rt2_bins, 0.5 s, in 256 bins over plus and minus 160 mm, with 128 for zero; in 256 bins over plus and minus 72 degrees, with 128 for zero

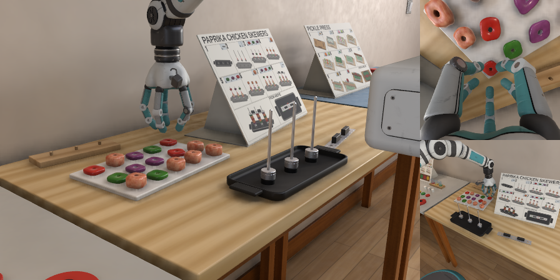R 755 -119 62, 0 0 -100, 100 3 0, 47, tips 0 -32 146, 30 -9 147, 18 25 147, -19 25 147, -30 -10 147. Base. Camera 17 628 334, 61 -74 -29, -77 -63 0

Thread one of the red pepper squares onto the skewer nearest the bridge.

0 128 128 101 128 128 130 181 128 128 128 128 128 128 128 128 128 128 128 128 128 128 128 128 128 128
